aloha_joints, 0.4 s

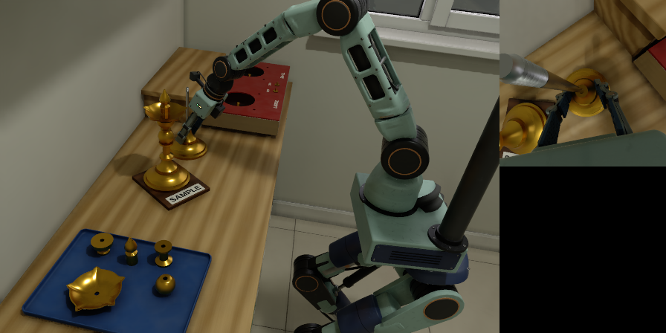R joints 13 30 -13 103 18 20 -15, 598 -250 59, 43 -19 -88, -41 -91 0, 54. Torso joints 230. Base. Camera 390 887 739, 0 -82 -57, -99 -6 9
[0.234, 0.531, -0.227, 1.801, 0.317, 0.342, -0.253, 0.39, 0.230, 0.000, 0.000, 0.000]

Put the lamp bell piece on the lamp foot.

[0.235, 0.532, -0.226, 1.801, 0.318, 0.341, -0.255, 0.50, 0.230, 0.000, 0.000, 0.000]
